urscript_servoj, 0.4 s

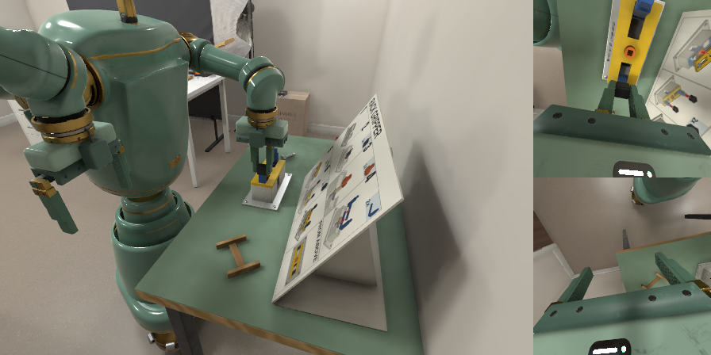R joints 36 132 -26 144 -83 74 -172, 286 -379 973, 0 0 -100, 0 100 0, 110. L joints 91 -6 -74 78 121 -130 37, 478 -89 904, 0 0 -100, 100 -1 0, 23. Torso joints 231. Base. Camera 659 -643 1254, -25 80 -55, 96 29 -1
servoj([0.6315, 2.2960, -0.4519, 2.5091, -1.4563, 1.2921, -2.9950]) # right
rq_move(0) # right
servoj([1.5817, -0.0961, -1.2951, 1.3629, 2.1205, -2.2753, 0.6434]) # left
rq_move(201) # left
set_torso([0.231])
set_base([0.000, 0.000, 0.0000])

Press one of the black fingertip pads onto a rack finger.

servoj([0.6352, 2.2977, -0.4529, 2.5097, -1.4546, 1.2932, -2.9972]) # right
servoj([1.5809, -0.0933, -1.2967, 1.3667, 2.1192, -2.2734, 0.6433]) # left
rq_move(167) # left
set_base([0.000, 0.000, 0.0002])
